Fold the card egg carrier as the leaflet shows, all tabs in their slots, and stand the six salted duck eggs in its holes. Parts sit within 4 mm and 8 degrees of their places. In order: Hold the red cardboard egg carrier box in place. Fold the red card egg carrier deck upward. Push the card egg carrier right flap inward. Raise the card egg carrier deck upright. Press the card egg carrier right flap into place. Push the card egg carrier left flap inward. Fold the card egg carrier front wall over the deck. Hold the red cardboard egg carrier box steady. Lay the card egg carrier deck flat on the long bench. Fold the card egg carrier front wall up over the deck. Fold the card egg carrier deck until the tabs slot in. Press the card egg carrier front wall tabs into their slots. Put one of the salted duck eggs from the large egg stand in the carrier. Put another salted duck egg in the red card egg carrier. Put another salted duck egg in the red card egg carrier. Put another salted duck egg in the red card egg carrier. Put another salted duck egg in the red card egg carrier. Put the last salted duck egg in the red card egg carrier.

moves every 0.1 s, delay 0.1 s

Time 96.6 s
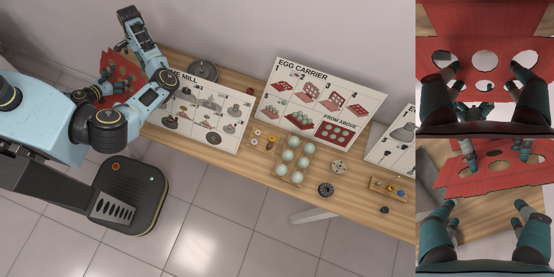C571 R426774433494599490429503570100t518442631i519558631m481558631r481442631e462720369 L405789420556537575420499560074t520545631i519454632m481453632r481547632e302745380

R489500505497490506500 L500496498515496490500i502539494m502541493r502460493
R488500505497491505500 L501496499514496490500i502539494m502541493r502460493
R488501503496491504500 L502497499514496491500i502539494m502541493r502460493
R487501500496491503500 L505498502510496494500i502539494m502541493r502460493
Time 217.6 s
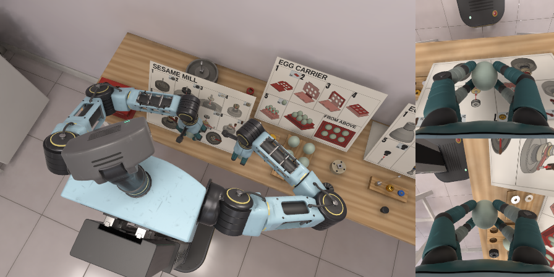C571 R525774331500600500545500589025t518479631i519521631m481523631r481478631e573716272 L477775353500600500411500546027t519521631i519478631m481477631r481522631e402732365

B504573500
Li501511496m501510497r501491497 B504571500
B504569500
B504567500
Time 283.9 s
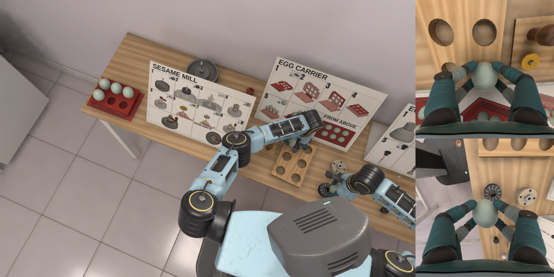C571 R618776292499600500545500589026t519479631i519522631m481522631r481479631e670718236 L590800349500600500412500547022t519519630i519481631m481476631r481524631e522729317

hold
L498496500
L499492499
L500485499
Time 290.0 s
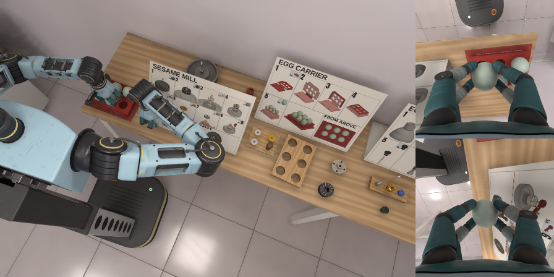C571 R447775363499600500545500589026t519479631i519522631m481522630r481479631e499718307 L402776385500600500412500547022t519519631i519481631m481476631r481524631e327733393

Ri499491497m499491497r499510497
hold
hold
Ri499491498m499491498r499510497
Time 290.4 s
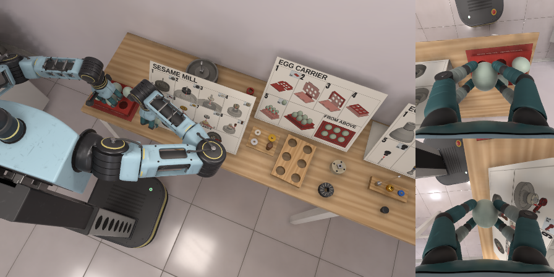C571 R447775363499600500545500589026t519479631i519522630m481522630r481479631e499718307 L402776385500600500412500547022t519519631i519481631m481476631r481524631e327733393

hold
hold
hold
L500501501
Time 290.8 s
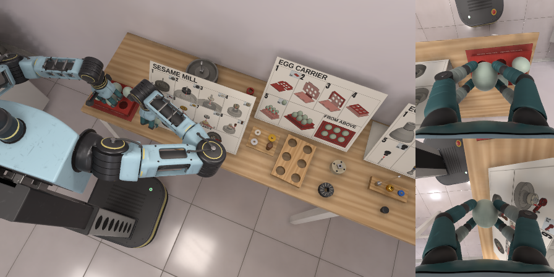C571 R447776363499600500545500589026t519479631i519522631m481522631r481479631e499718307 L402776385500600500412500547022t519519631i519481631m481476631r481524631e327733393

L502503503t499495498i501509497m501508498r501490497
L506507507500498500500
L508512510500496500500
L510519512500494500500
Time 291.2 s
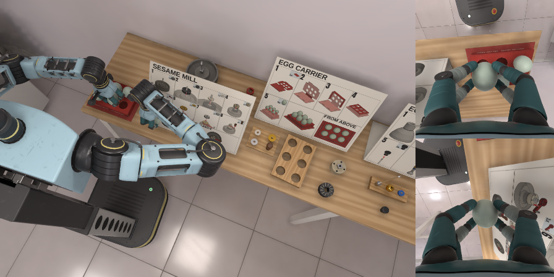C571 R447775363499600500545500589026t519479631i519522631m481522631r481479631e499718307 L404778387500600500411500545022t519519630i519481631m481476631r481524631e328733393

L509525511501493499500
L506527508501494499500
L503526505501495499500
L501522501
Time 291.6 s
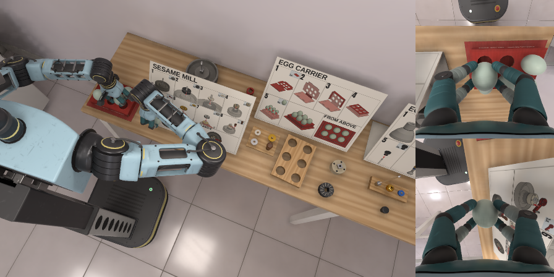C571 R447775363499600500545500589026t519479631i519522631m481522631r481479631e499718307 L407787391500600500408500538022t519519630i519481631m481476631r481524631e330735391

L500518499
L500512499
L499508499
L499504499
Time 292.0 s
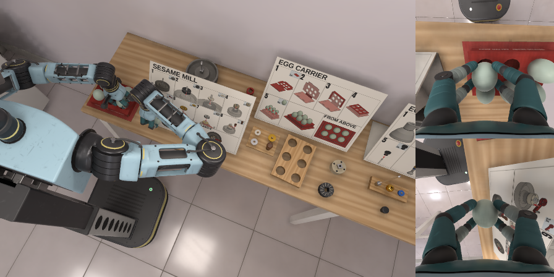C571 R447775363499600500545500589026t519479631i519522631m481522631r481479631e499718307 L407793391500600501407500537022t519519630i519481631m481476631r481524631e331737389

hold
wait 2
L498502500
L497505500
L497507500
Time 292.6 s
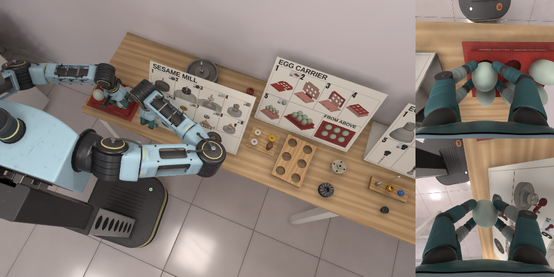C571 R447775363499600500545500589026t519479631i519522631m481522631r481479631e499718307 L407794391500600501407500537022t519519630i519481631m481476631r481524631e330737389

L497508500
L498508500
L498507499
hold
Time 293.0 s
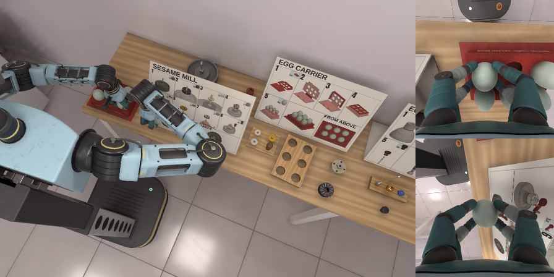C571 R447775363499600500545500589026t519479631i519522631m481522631r481479631e499718307 L407797391500600501407500537022t519519630i519481631m481476631r481524631e330738389

L499502499
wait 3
L499499500
hold
hold
L499500499
L499499499
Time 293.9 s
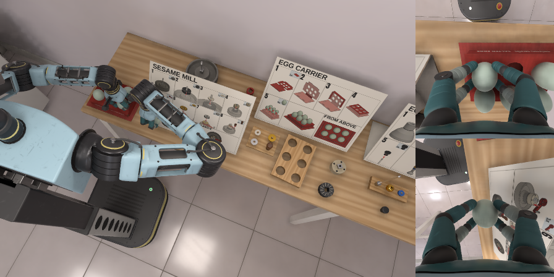C571 R447775363499600500545500589026t519479631i519522631m481522631r481479631e499718307 L407797391500600501407500537022t519519630i519481631m481476631r481524630e330738389

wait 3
Lt500497499i500506498m500506498r500493498
Lt500499500i500502500m500502500r500498500
Lt500501500i500499500m500499500r500501500
Lt500503500i500497500m500497500r500503500
Lt500506500i500493500m500495500r500505500
Lt500513500i500485499m500489500r500512500
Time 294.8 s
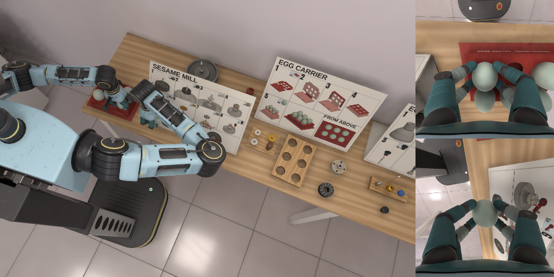C571 R447775363499600500545500589026t519479631i519522631m481522631r481479631e499718307 L407797391500600501407500537027t519521630i519479631m481474631r481526631e330738389

Li500488500m500492500r500510500
Lt500507501i500493500m500496500r500504500
Lr500499500
Lm500501500
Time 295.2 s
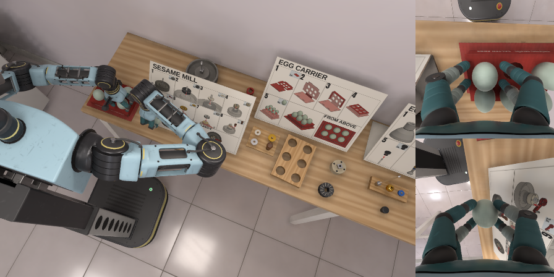C571 R447775363499600500545500589026t519479631i519522631m481522631r481479631e499718307 L407797391500600501407500537050t519533631i519467631m481466631r481534631e330738389

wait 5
L498499499
L497496499
L497489499
R498499500 L497480499
R494499501 L496470500
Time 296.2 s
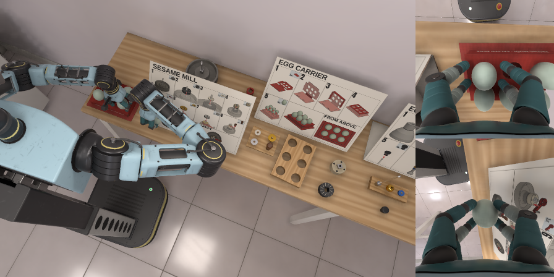C571 R447775363499600500545500589026t519479631i519522631m481522631r481479631e499718307 L406794391500600501407500537050t519533631i519467631m481467631r481533631e329737389

R489499503 L492464501
R480499507 L482460504
R471498511 L471462506
R464497515 L460468510499501501500
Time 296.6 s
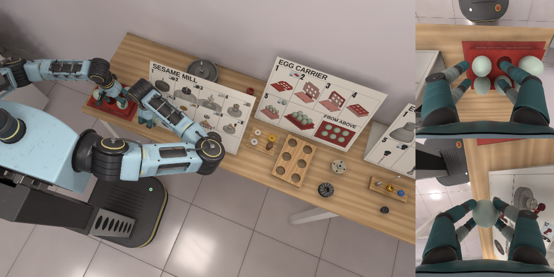C571 R443775365499600500545501589026t519479631i519522631m481522631r481479631e496722313 L403782392501600501407500537050t519533631i519467631m481467631r481533631e325734392

R459495516 L454475512499502501500
R457494518 L450483512499503501500
R457493520501499500500 L448488511500504501500
R457494521503498499500 L447491512500504501500
